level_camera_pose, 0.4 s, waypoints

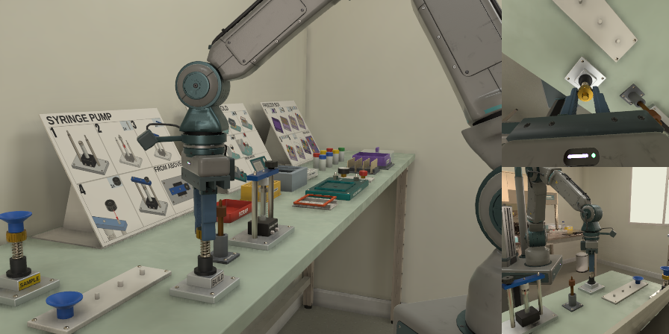R -71 218 793, 0 100 0, -36 0 93, 27. Camera 318, 0 15 99, 100 -1 0
R482555448500600500464500593027

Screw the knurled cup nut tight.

R482554448500600500463500593042
